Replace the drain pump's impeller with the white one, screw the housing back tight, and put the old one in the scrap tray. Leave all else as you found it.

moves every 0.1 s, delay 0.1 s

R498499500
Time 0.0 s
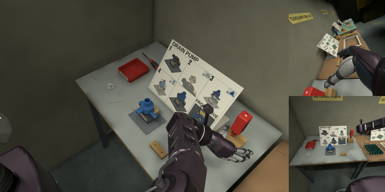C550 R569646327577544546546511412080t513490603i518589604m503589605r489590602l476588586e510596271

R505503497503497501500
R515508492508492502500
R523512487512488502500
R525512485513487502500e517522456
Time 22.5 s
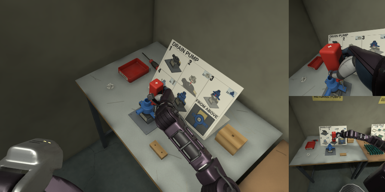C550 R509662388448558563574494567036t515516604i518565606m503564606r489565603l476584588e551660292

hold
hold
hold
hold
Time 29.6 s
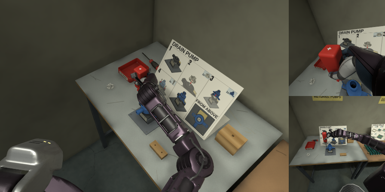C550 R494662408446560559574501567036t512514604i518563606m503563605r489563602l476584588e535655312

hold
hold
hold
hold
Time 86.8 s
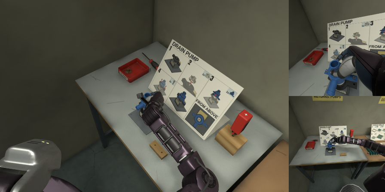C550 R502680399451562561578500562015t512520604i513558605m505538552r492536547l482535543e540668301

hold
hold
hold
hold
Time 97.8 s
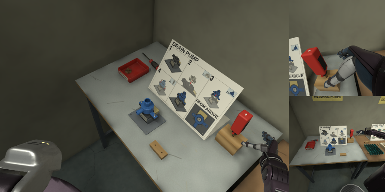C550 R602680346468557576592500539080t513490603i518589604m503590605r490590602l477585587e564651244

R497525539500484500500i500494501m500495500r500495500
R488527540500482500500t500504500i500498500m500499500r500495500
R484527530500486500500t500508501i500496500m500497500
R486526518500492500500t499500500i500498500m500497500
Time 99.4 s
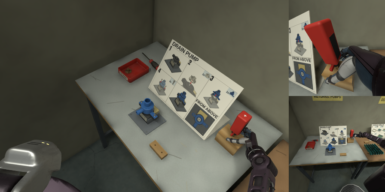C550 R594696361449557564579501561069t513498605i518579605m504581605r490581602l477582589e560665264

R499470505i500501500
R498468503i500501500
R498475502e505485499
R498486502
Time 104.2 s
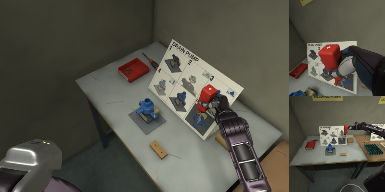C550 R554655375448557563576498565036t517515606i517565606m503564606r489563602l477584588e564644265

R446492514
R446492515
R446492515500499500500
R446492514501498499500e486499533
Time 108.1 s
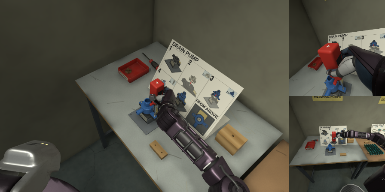C550 R511662388447556563574494567036t520516606i518565606m504564606r489563602l477584588e554652289

hold
hold
hold
R499508501
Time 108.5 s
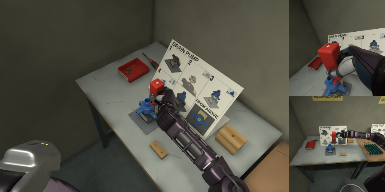C550 R511663388447557563574494567036t520516606i518565606m504564606r489563602l477584588e554652289

hold
hold
R499508501
hold
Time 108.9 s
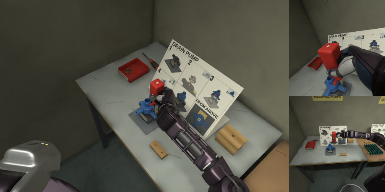C550 R511663388447556563574494567036t520516606i518565606m504564606r489563602l477584588e554652289

hold
hold
hold
hold
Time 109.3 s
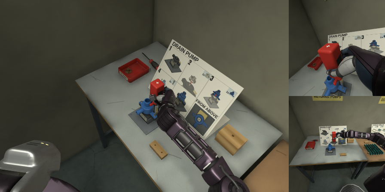C550 R511663388447556563574494567036t520516606i518565606m504564606r489563602l477584588e554652289

hold
hold
hold
hold
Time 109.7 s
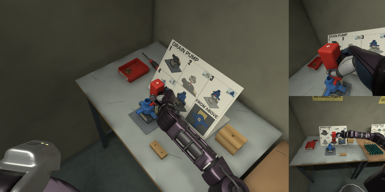C550 R511663388447557563574494567036t520516606i518565606m504564606r489563602l477584588e554652289

R498508501
hold
hold
hold
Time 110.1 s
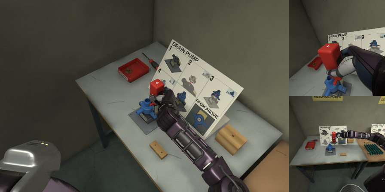C550 R511663388447556563574494567036t520516606i518565606m504564606r489563602l477584588e554652289

hold
hold
R499506500
hold
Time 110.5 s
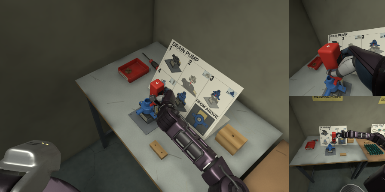C550 R511663388447557563574494567036t520516606i518565606m504564606r489563602l477584588e554653289

R499506501498501500500
hold
hold
Ri499492499r500498499
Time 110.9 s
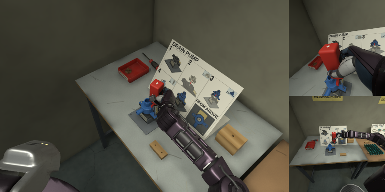C550 R510663388446557562573495568038t516515606i518565606m504565607r490567603l477584588e554652289

Rt503522496r500495498
Rr500492497
R501505501r500489497
R500502500r500487497
R500500501498499500500r500485497
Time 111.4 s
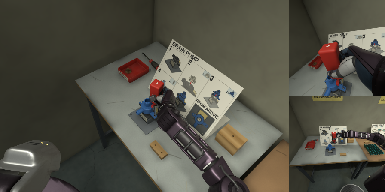C550 R510664388446557562573495568038t516514606i518564606m504565607r490567602l477584588e554652289

R500500501499493500500
R500500501499489500500
R500500501499489500500
R499498500500491500500e503488498
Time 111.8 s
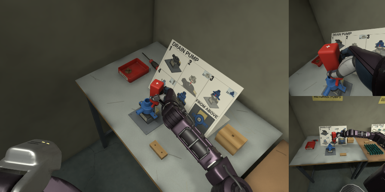C550 R511664388439557555564496576037t517513606i518563606m504564606r489564601l477584588e555651288

R498497500
R498494499
R498490498
R498489498
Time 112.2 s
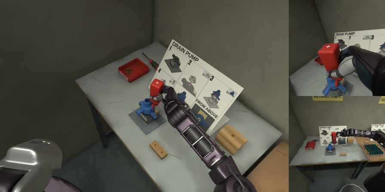C550 R511663388436557551560495580037t519513606i517563606m503563606r489562601l477584588e556647287

R499490499
R499493500
hold
R498498499
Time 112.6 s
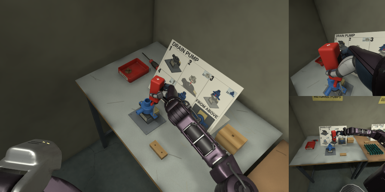C550 R511659388436557551560495580036t521513606i517563606m503562606r489561601l476584588e556646287

hold
hold
hold
R498475501
R495455503
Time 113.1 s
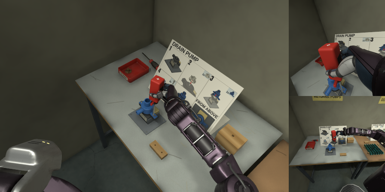C550 R511659388436557551560496580036t521513606i517563606m503562606r489561601l476584588e556645287

R484454511501502499500
R473473519502504498500e482485528
R465489530503507497500e474493536
R465500535504509497500e469501538
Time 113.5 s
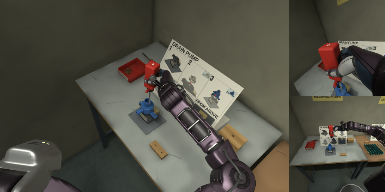C550 R504644394439557554563493578036t521513606i517563606m503562606r489560601l476584588e552637294

R474511533505511497500e470510534
R485520526505510497500
R494531515504507498500
R498536506
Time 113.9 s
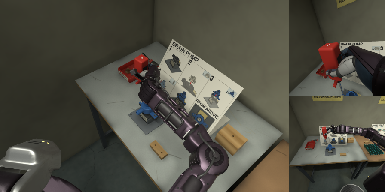C550 R496650407449556565572486568036t521514606i517563606m503562606r489560601l476584588e541640308

R500527501
R499512499
hold
hold
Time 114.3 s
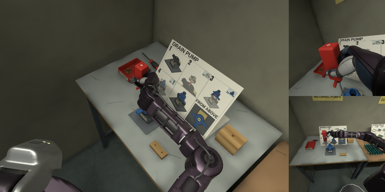C550 R496659408450556566573486567036t521514606i517563606m503562606r489560601l476584588e539648308

hold
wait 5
R499502499501500499500
R499505498
R498506499501500499500
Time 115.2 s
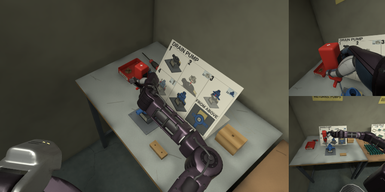C550 R496659408450556567573485567036t521514606i517563606m503562606r489560601l476584588e539649308

R498504499
R498503500e499499501
R499502500
R499502499
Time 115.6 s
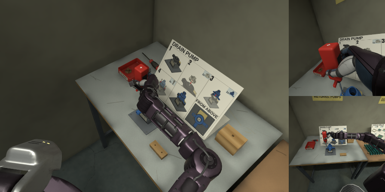C550 R496662408451556567573484567036t521514606i517563606m503562606r489560601l476584588e539650308

hold
hold
hold
R498499500
hold
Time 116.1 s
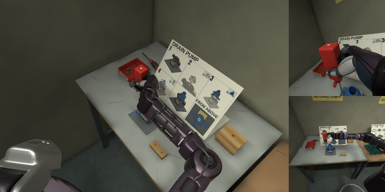C550 R496663408451556567573484567036t521514606i517563606m503562606r489560601l476584588e539650308

hold
hold
R499504499
R499507499
R499509499
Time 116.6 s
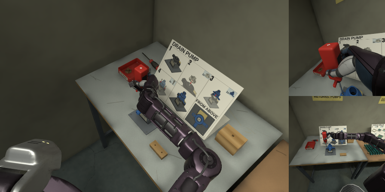C550 R496663408451555567573484567036t522514606i517563606m503562606r489560601l476584588e539650308

R499510500
hold
hold
R498509501
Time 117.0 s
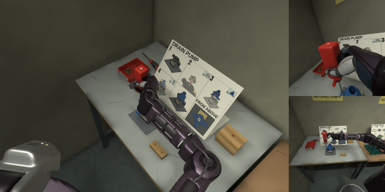C550 R496663407451555568573483567036t524515606i518564606m504562606r489560600l477584588e539652308

hold
hold
hold
hold
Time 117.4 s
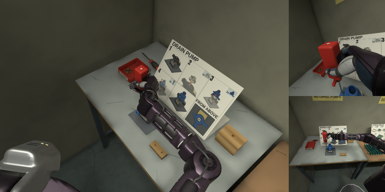C550 R496664407451555568573482567035t524515606i518564606m504562606r489560600l477584588e539652308

hold
hold
hold
hold
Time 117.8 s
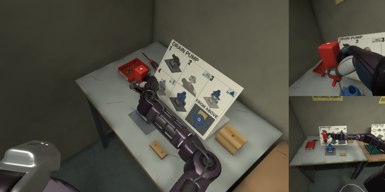C550 R496664407451555568573483567035t524515606i518564606m504562606r489560600l477584588e539652308

hold
R498508501
hold
hold
